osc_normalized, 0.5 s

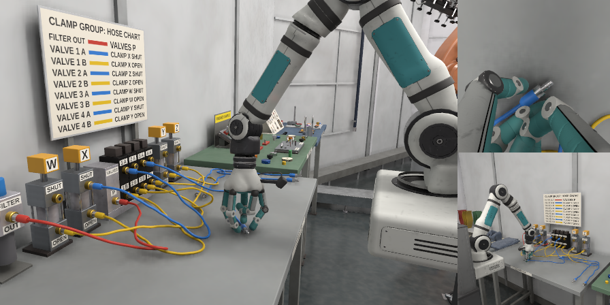R 467 33 17, -7 17 -98, 78 62 5, 29, tips 0 -24 146, -20 6 93, 13 18 147, -13 18 146, 12 3 124. Base. Camera 159 806 393, 40 -89 -22, -91 -41 1

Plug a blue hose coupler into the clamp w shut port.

[0.002, -0.003, -0.006, 0.000, 0.000, 0.000, 0.84, 0.000, 0.059, -0.001, 0.000, 0.000, 0.000, -0.022, -0.028, -0.001, 0.039, -0.050, 0.000, 0.000, 0.000, 0.000, 0.000, 0.000, 0.000]
